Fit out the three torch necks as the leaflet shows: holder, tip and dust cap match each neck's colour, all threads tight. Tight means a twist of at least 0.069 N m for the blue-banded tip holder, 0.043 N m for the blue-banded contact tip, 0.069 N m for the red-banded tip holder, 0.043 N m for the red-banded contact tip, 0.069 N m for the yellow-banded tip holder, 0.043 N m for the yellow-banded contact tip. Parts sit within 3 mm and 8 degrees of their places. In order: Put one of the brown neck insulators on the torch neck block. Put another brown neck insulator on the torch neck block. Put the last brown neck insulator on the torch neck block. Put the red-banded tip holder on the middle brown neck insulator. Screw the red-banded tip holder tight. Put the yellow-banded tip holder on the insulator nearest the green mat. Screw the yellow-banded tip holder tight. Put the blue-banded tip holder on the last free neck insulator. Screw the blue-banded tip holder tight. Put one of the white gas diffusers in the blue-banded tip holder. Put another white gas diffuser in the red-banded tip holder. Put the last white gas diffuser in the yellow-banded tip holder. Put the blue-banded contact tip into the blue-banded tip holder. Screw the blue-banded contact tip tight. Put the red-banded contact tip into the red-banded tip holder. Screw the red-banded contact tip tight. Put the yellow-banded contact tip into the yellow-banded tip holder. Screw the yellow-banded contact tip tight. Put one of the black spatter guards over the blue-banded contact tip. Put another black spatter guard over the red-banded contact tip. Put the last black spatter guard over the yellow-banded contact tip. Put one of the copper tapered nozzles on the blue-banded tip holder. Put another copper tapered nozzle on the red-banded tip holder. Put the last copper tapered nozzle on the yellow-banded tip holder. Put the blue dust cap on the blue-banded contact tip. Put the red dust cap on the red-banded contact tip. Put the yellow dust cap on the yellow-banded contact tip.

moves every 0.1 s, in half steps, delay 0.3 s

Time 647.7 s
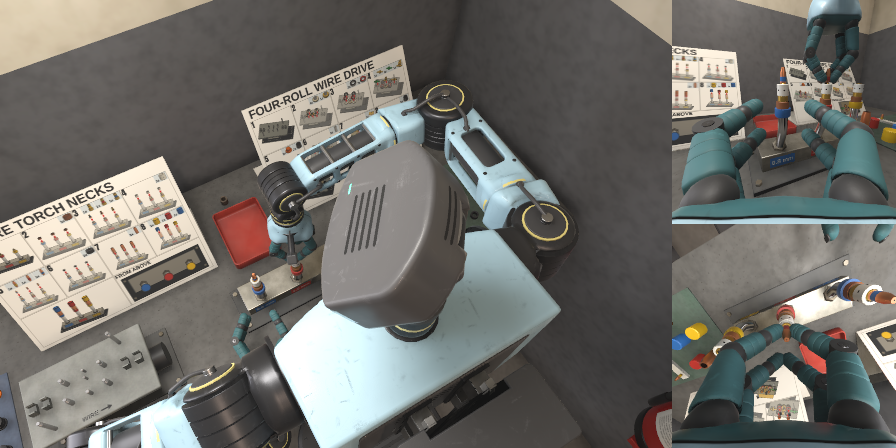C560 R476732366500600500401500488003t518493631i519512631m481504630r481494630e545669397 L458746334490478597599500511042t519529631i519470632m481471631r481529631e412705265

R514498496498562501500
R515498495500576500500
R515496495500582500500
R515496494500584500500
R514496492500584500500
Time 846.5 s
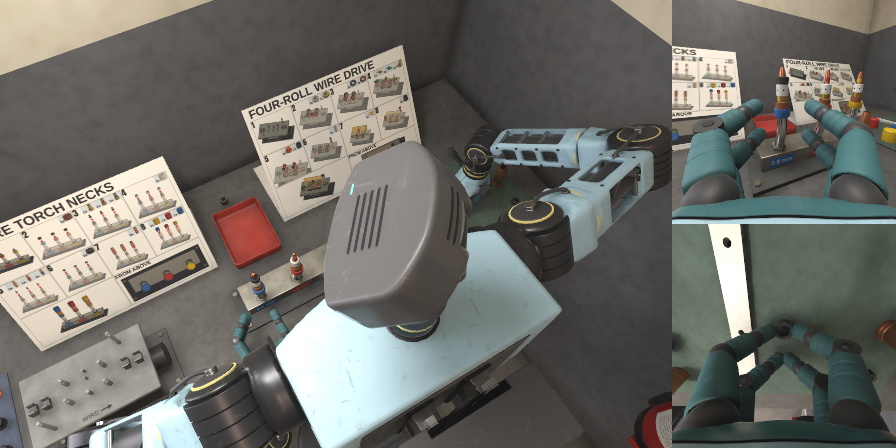C560 R576768417499600500585500552014t518485630i519515631m481505631r481494631e624671375 L458746334490478597599500511042t519529631i519470632m481471631r481529631e412705265

R487388490
R465392476
R439408461
R416426448
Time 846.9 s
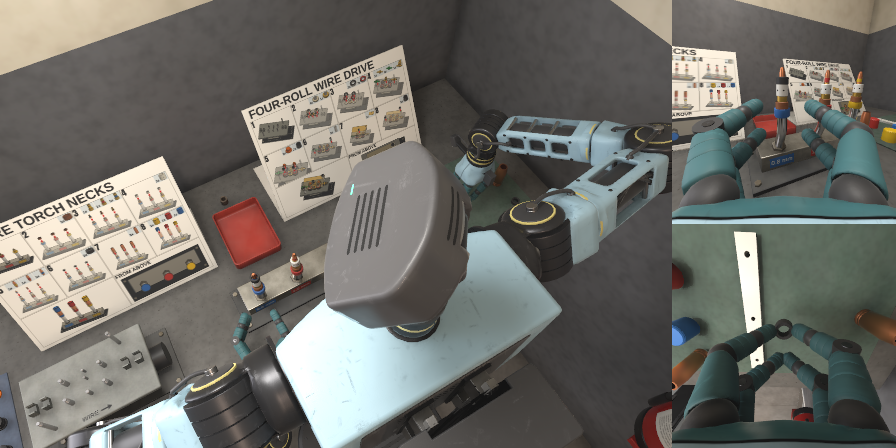C560 R574751417499600501585500552014t518485630i519515631m481505631r481494631e627667371 L458746334490478597599500511042t519529631i519470632m481471631r481529631e412705265

R401442439
R395452435
R393458431
R393458431e450522559
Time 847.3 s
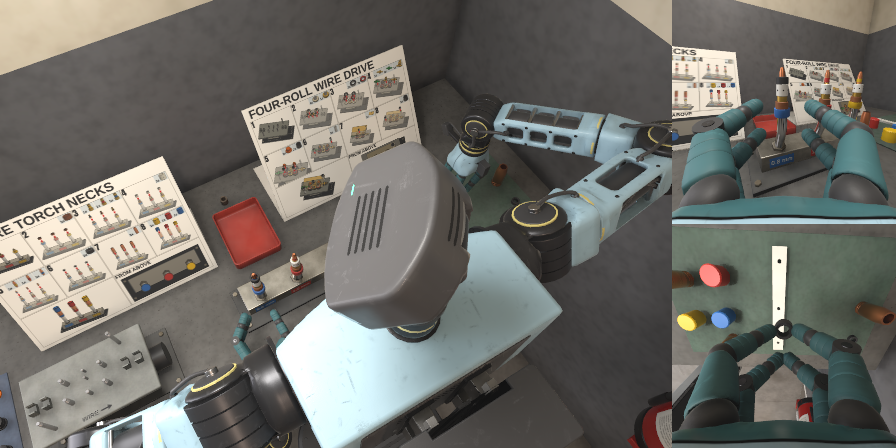C560 R561739409500600501585500552014t518485630i519515631m481505631r481494631e627666371 L458746334490478597599500511042t519529631i519470632m481471631r481529631e412705265

R392458429e439518564
R392458429
R394458429
R395458430
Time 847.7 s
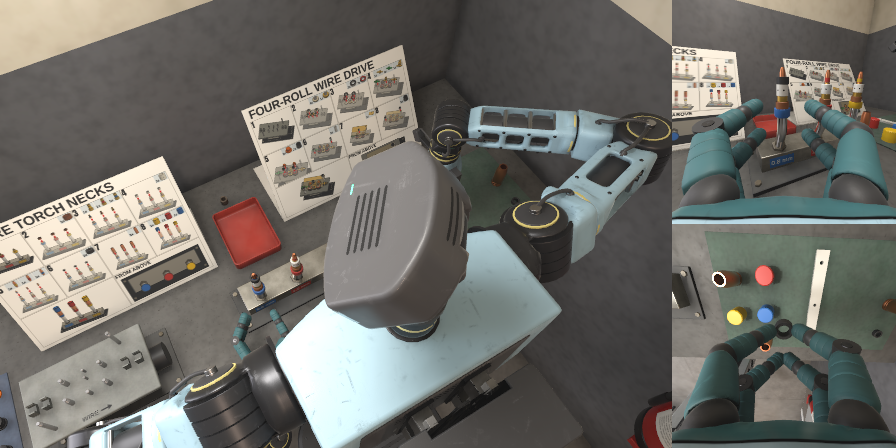C560 R546734400500600500585500552014t518485630i519515631m481505631r481494631e619670380 L458746334490478597599500511042t519529631i519470632m481471631r481529631e412705265

R396456432
R394458433e385508562
R394462433
R394466433
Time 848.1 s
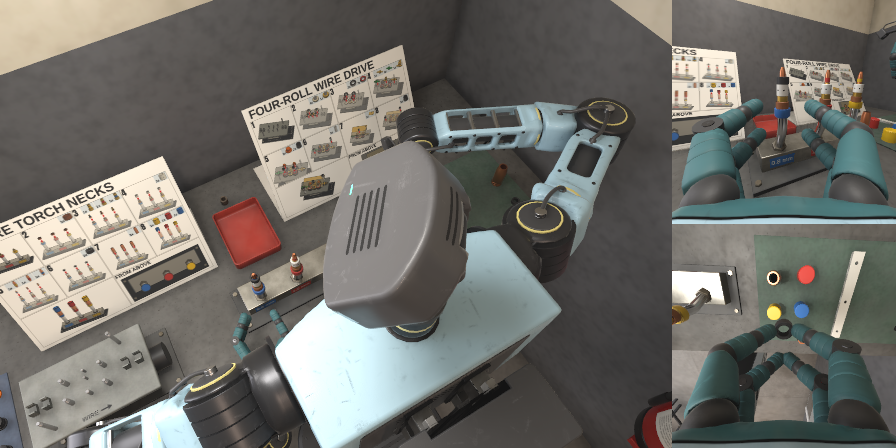C560 R527726388500600500585500552014t518485630i519515631m481505631r481494631e605673391 L458746334490478597599500511042t519529631i519470632m481471631r481529631e412705265

R394470433
R393480431
R392488429
R392496428
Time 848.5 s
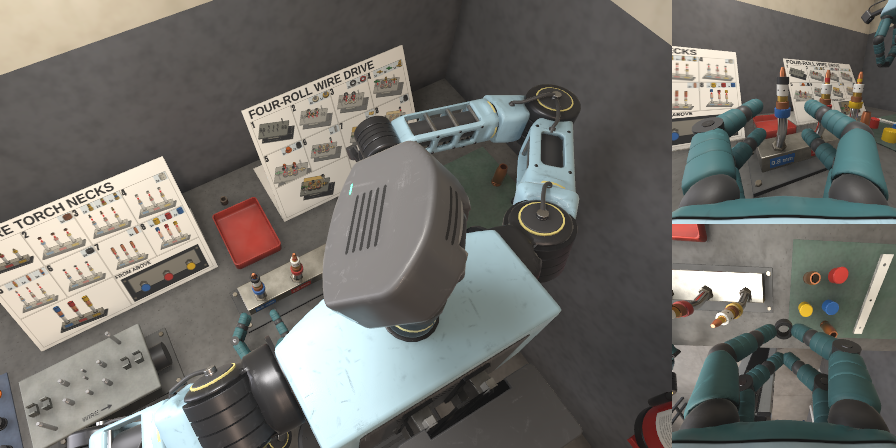C560 R511721379500600500585500552014t518485630i519515631m481505631r481494631e584673399 L458746334489478597599500511042t519529631i519470632m481471631r481529631e412705265

R392498429
R398500431
R406502436
R422512447
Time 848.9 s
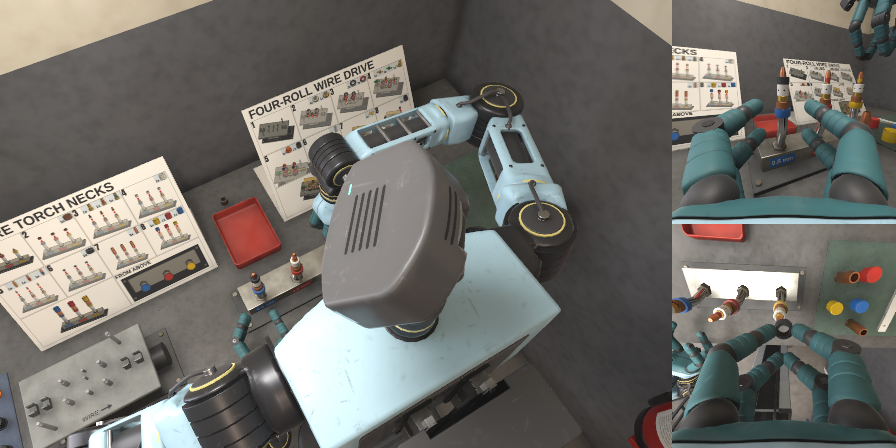C560 R494720368501600500585499552014t518485630i519515631m481505631r481494631e562674400 L458746334489478597599500511042t519529631i519470632m481471631r481529631e412705265

R441520460
R465526476
R484526489
hold
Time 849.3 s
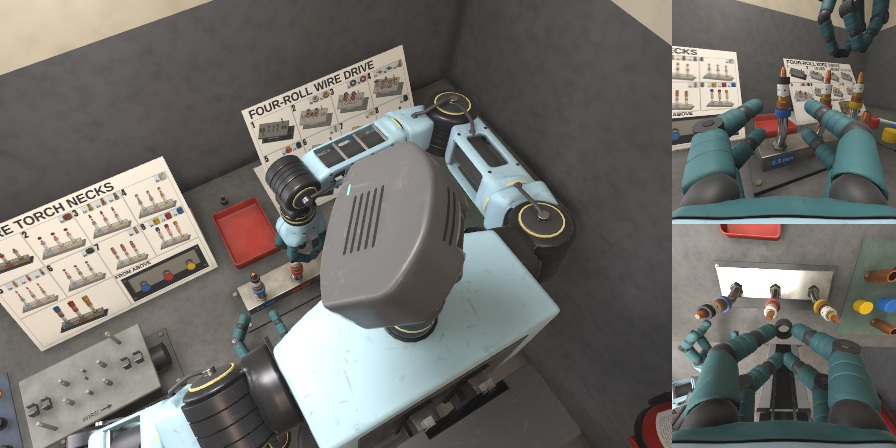C560 R479721359501600500585499552014t518485630i519515631m481505631r481494631e545675396 L458746334489478597599500511042t519529631i519470632m481471631r481529631e412705265

hold
hold
hold
hold
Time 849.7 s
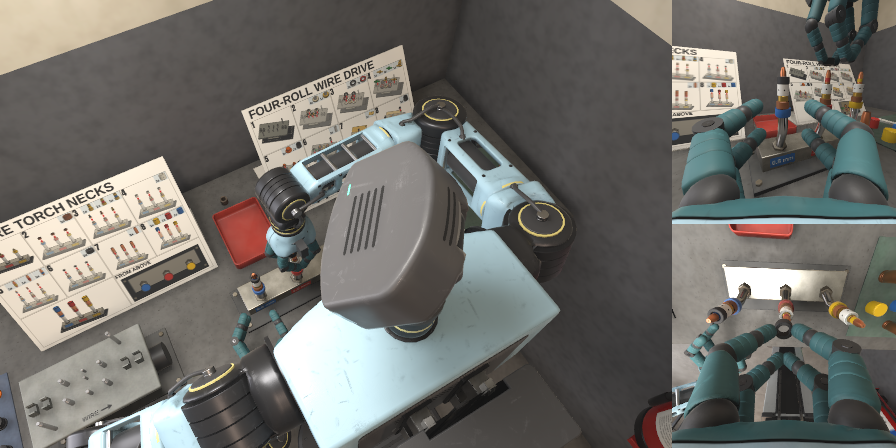C560 R477724357500600500585500552014t518485630i519515631m481505631r481494631e543676395 L458746334490478597599500511042t519529631i519470632m481471631r481529631e412705265

hold
R504500500
R507500501
hold
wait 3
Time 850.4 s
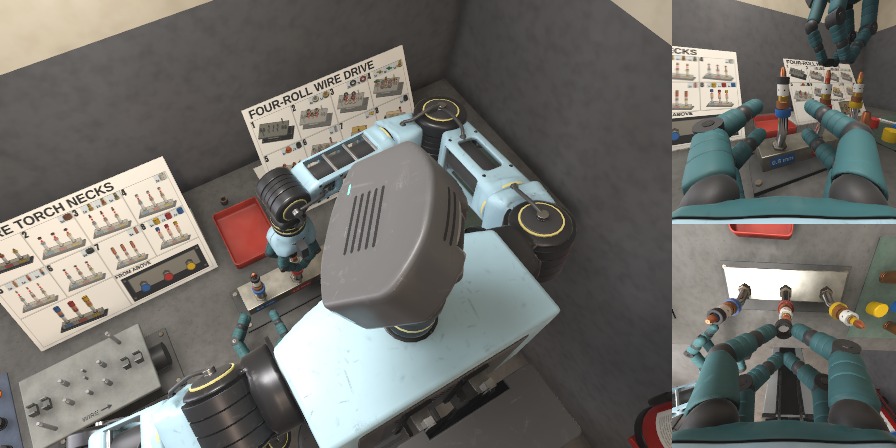C560 R477725358500600500585500552014t518485630i519515631m481505631r481494631e544676395 L458746334490478597599500511042t519529631i519470632m481471631r481529631e412705265

R503502501
R504506500
R505510502
R504514500
R504514500t500508498i500485494
R503512501
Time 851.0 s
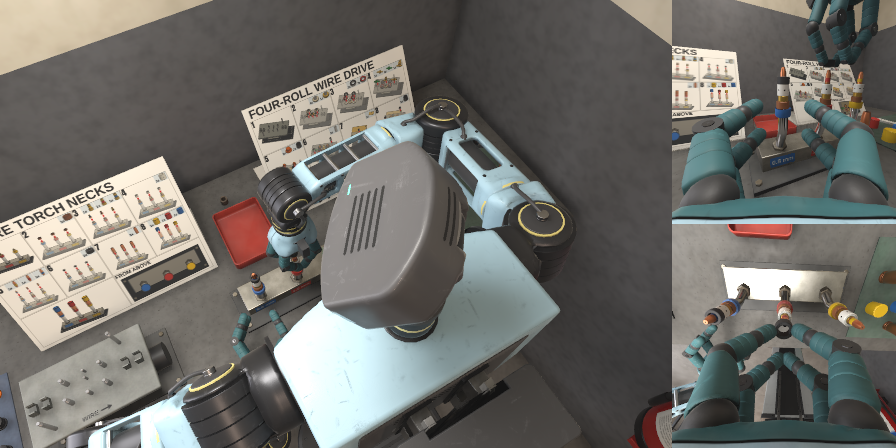C560 R478725358500600500585500552014t518485630i519515631m481505631r481494631e544677396 L458746334490478597599500511042t519529631i519470632m481471631r481529631e412705265

R503506501
hold
hold
hold
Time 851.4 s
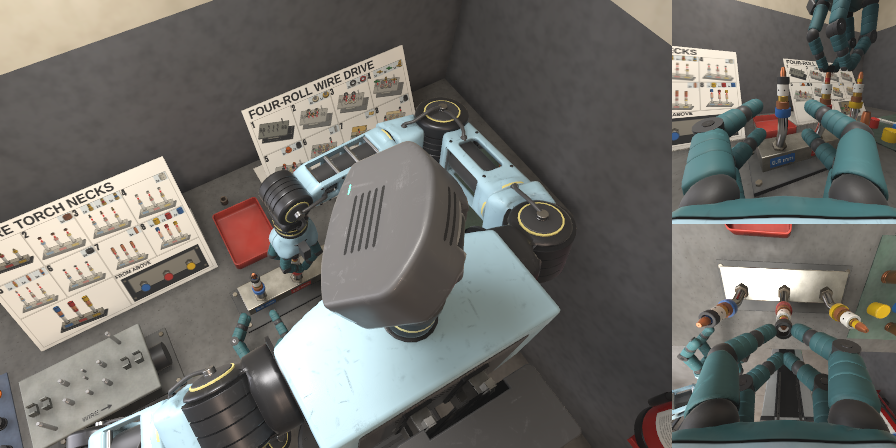C560 R478728358500600500585500552014t518485631i519515631m481505631r481494631e544678395 L458746334490478597599500511042t519529631i519470632m481471631r481529631e412705265

hold
R502498499
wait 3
R503500501
R503502501
R503504501
hold
R504504498
R504504498
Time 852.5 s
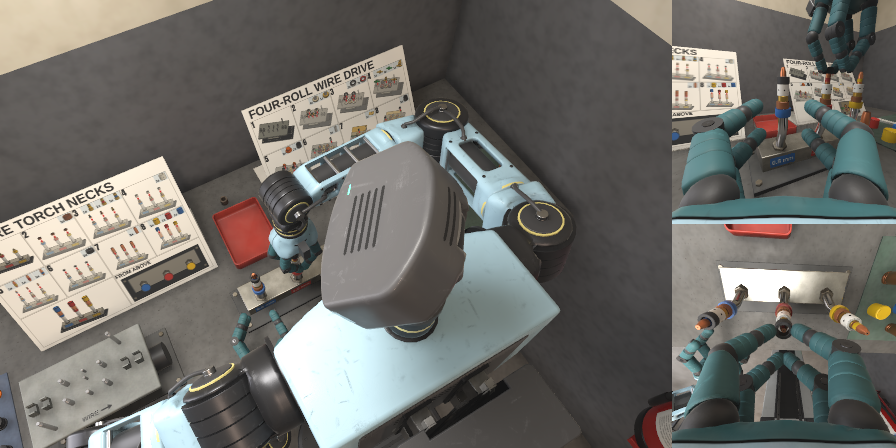C560 R478728358500600500585500552014t518485631i519515631m481505631r481494631e544678395 L458746334490478597599500511042t519529631i519470632m481471631r481529631e412705265

R502504499
R503504501
R503504501
R504506500
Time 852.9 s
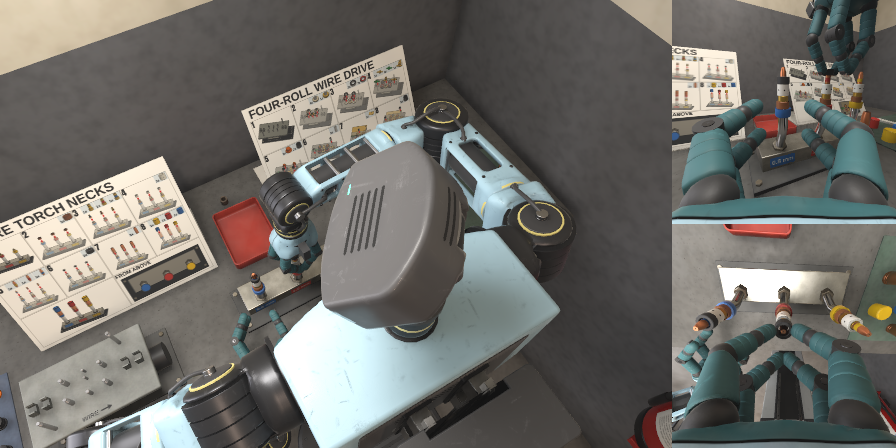C560 R478729358500600500585500552014t518485631i519515631m481505631r481494631e545678395 L458746334490478597599500511042t519529631i519470632m481471631r481529631e412705265

R504506498
R504506498
R504506498
R502506499
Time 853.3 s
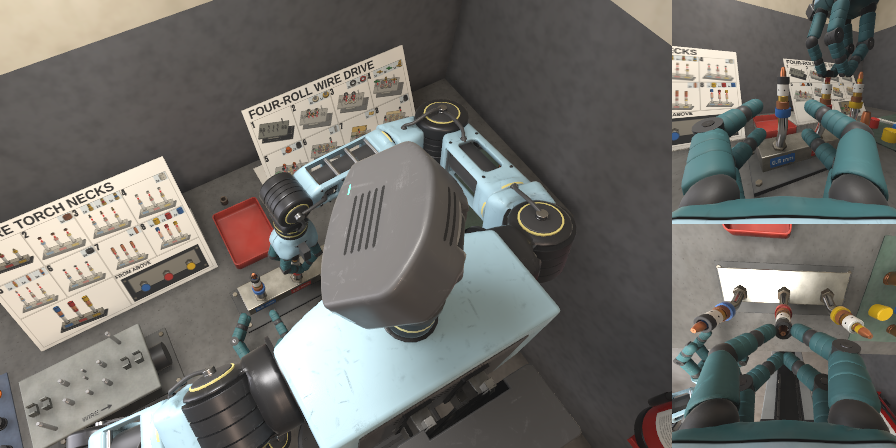C560 R478730358500600500585500552014t518485631i519515631m481505631r481494631e545678395 L458746334490478597599500511042t519529631i519470632m481471631r481529631e412705265

R502508499
R503506501
R503506501
R503504501
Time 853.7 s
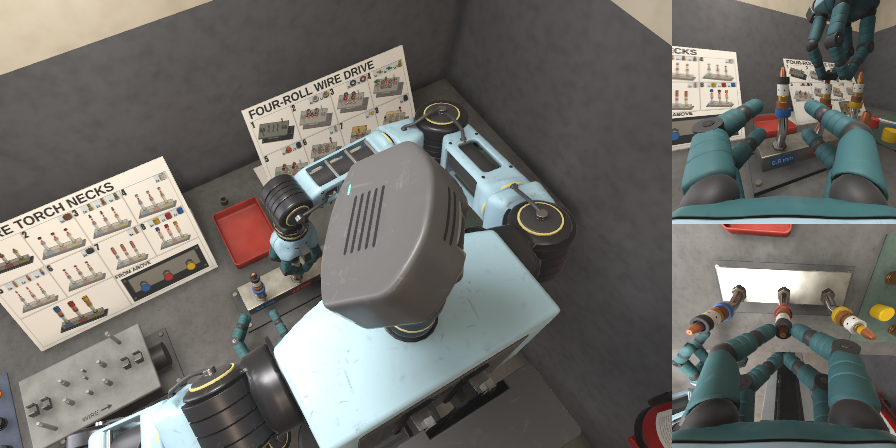C560 R478731358500600500585500552014t518485631i519515631m481505631r481494631e545679395 L458746334490478597599500511042t519529631i519470632m481471631r481529631e412705265

R502506499
R502506499
R503506501
R503504501
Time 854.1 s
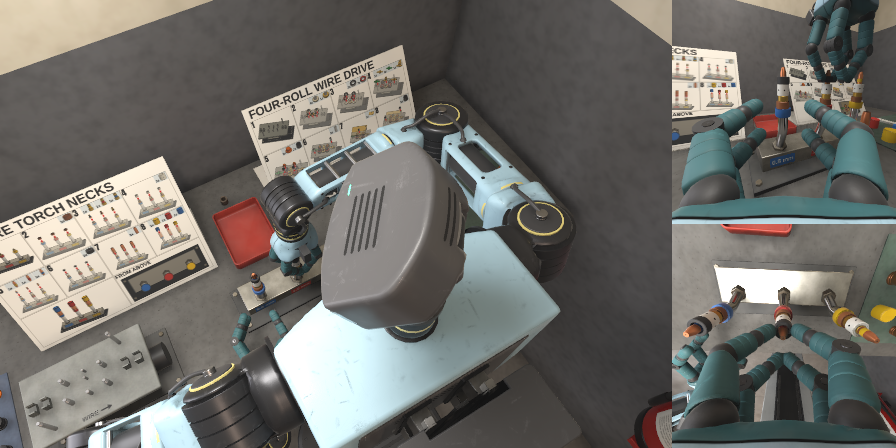C560 R478732358500600500585500552014t518485631i519515631m481505631r481494631e545679395 L458746334490478597599500511042t519529631i519470632m481471631r481529631e412705265

R502500499
R504498498
hold
hold
hold
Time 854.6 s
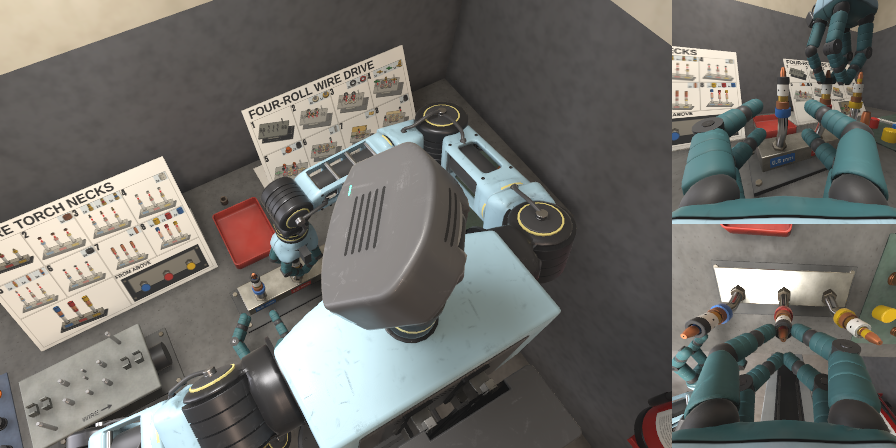C560 R478732358500600500585500552014t518485631i519515631m481505631r481494631e545679395 L458746334490478597599500511042t519529631i519470632m481471631r481529631e412705265

hold
hold
Ri500487494
R504500498
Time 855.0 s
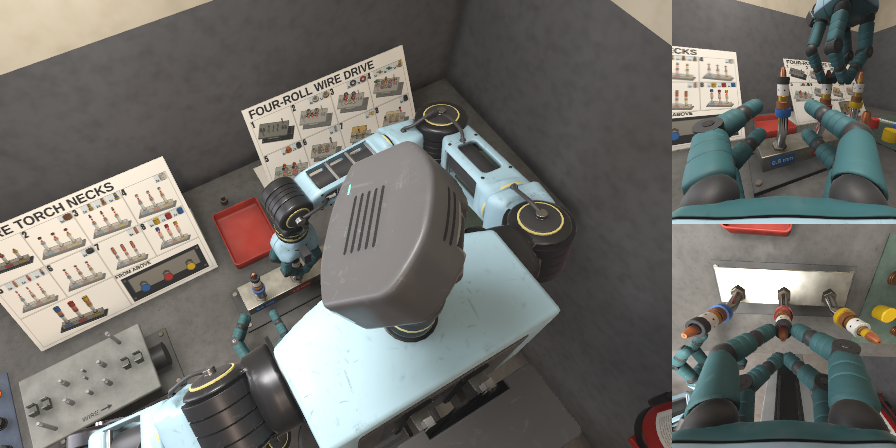C560 R478732358500600500585500552014t518485631i519515631m481505631r481494631e545679395 L458746334490478597599500511042t519529631i519470632m481471631r481529631e412705265

R503500497
hold
R502500499
hold
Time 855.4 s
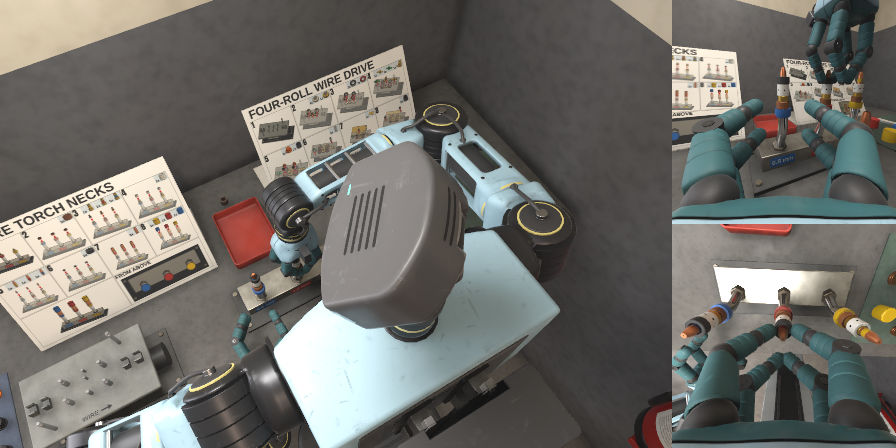C560 R478732358500600500585500552014t518485631i519515630m481505631r481494631e545679395 L458746334490478597599500511042t519529631i519470632m481471631r481529631e412705265

R503502501
hold
hold
Ri500488496m500485493r500514493
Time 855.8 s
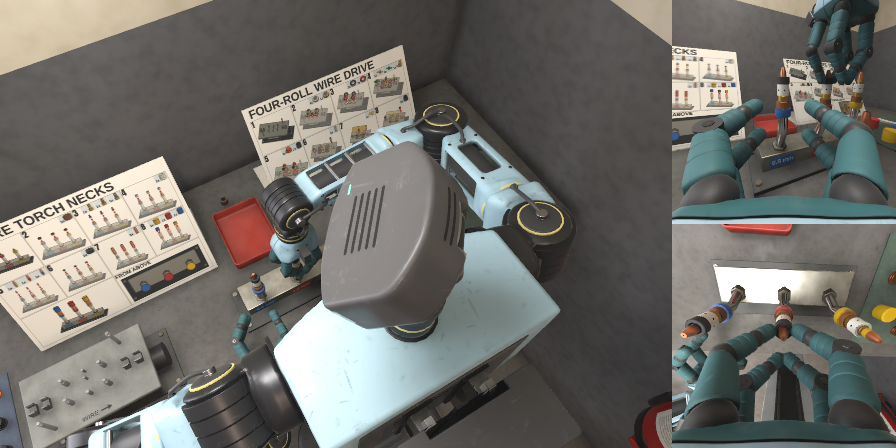C560 R478732358500600500585500552014t518485631i519515630m481505631r481494631e545680395 L458746334490478597599500511042t519529631i519470632m481471631r481529631e412705265

Rt500504499i500494498m500493497r500507497
Rt500499500i500501500m500501500r500499500
Rt500497500i500502500m500502500r500498500
Rt500495500i500504500m500504500r500496500
